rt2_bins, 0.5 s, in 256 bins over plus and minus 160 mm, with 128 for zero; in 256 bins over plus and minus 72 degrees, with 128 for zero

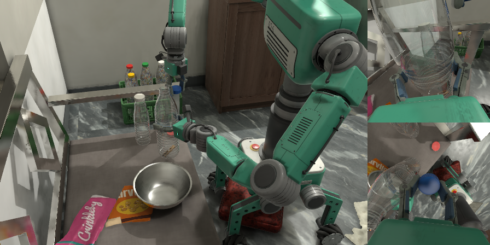R 446 -91 281, 0 -1 -100, -85 -53 1, 40. L 498 -16 195, 60 -78 -17, -79 -61 1, 87. Camera 557 1033 988, -10 -79 -61, -99 12 0

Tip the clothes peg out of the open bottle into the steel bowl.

0 128 128 44 128 128 123 188 100 157 135 122 137 135 66
